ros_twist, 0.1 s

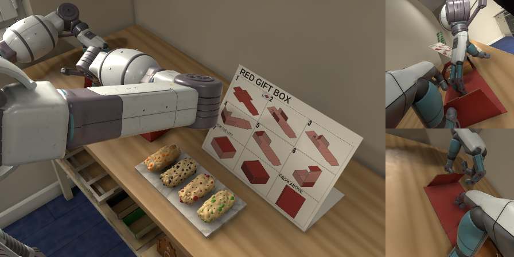R 534 184 21, -12 -8 -99, 85 50 -14, 119, tips 21 -35 139, 30 151 139, 5 149 139. L 641 299 61, 3 -40 -92, -5 91 -40, 30, tips 25 -23 135, 24 -93 136, 8 -54 93. Base. Camera -119 -759 938, 56 46 -68, 64 -77 0

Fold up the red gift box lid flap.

right_twist: {linear: {x: 0.000, y: 0.000, z: 0.000}, angular: {x: 0.00, y: 0.00, z: 0.00}}
right_gripper: {position: 0.119}
right_thumb: {thumb_x: 0.000, thumb_y: 0.000, thumb_z: 0.000}
right_index: {index_x: 0.000, index_y: 0.000, index_z: 0.000}
right_middle: {middle_x: 0.000, middle_y: 0.000, middle_z: 0.000}
left_twist: {linear: {x: -0.006, y: -0.080, z: -0.024}, angular: {x: 0.09, y: 0.02, z: 0.00}}
left_gripper: {position: 0.029}
left_thumb: {thumb_x: 0.000, thumb_y: 0.000, thumb_z: 0.000}
left_index: {index_x: 0.000, index_y: 0.000, index_z: 0.000}
left_middle: {middle_x: 0.000, middle_y: 0.000, middle_z: 0.000}
cmd_vel: {linear: {x: 0.000, y: 0.000}, angular: {z: 0.00}}
